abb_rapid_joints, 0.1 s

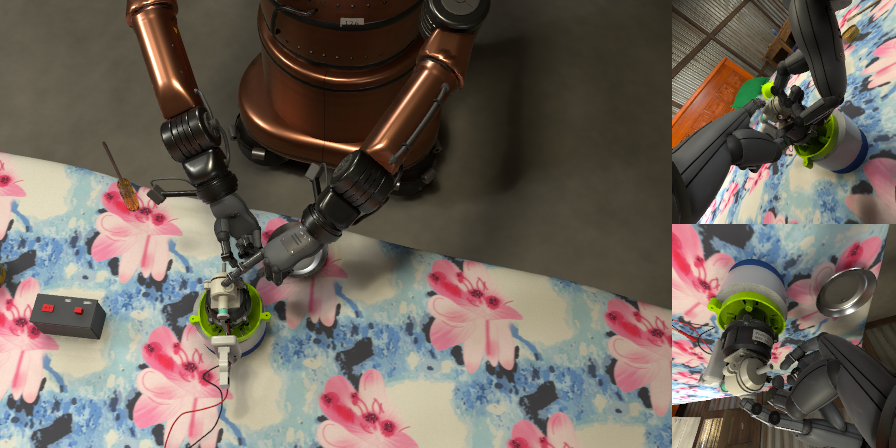R joints 21 98 65 50 105 -23 10, 743 12 173, 91 40 -7, -26 43 -86, 4, tips 15 28 90, 15 51 92, 5 37 62, -8 34 56. L joints 22 98 73 39 -70 32 -41, 730 61 155, 22 -16 -96, -71 65 -27, 6, tips 19 -60 89, 21 -123 77, 4 -34 54, -8 -32 49. Torso joints 11. Camera 1172 264 1273, -44 -11 -89, -25 97 1
T_ROB_R: MoveAbsJ [21.1,98.2,64.6,49.7,105.1,-23.5,10.1], vmax, fine, tool0;
T_ROB_R: g_MoveTo 3.8;
T_ROB_R: Set_thumb [14.6,27.6,90.1];
T_ROB_R: Set_index [15.1,51.4,91.8];
T_ROB_R: Set_middle [5.4,36.6,62.3];
T_ROB_R: Set_ring [-8.2,33.7,55.7];
T_ROB_L: MoveAbsJ [22.5,97.7,72.7,38.8,-70.4,32.3,-40.6], vmax, fine, tool0;
T_ROB_L: g_MoveTo 6.3;
T_ROB_L: Set_thumb [19.0,-59.5,88.7];
T_ROB_L: Set_index [21.4,-123.2,77.0];
T_ROB_L: Set_middle [4.4,-33.6,53.6];
T_ROB_L: Set_ring [-8.1,-32.0,49.2];
Set_torso [10.7];

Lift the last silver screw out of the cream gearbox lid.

T_ROB_R: MoveAbsJ [19.7,99.5,66.4,46.4,106.3,-24.7,7.2], vmax, fine, tool0;
T_ROB_R: g_MoveTo 3.6;
T_ROB_R: Set_thumb [14.7,27.5,90.0];
T_ROB_R: Set_index [15.0,51.5,91.9];
T_ROB_R: Set_middle [5.4,36.6,62.4];
T_ROB_R: Set_ring [-8.2,33.7,55.8];
T_ROB_L: MoveAbsJ [22.2,97.7,72.7,38.3,-70.4,32.5,-40.6], vmax, fine, tool0;
T_ROB_L: g_MoveTo 3.0;
T_ROB_L: Set_index [22.4,-115.2,87.0];
T_ROB_L: Set_middle [4.4,-33.7,53.6];
T_ROB_L: Set_ring [-8.1,-32.1,49.2];
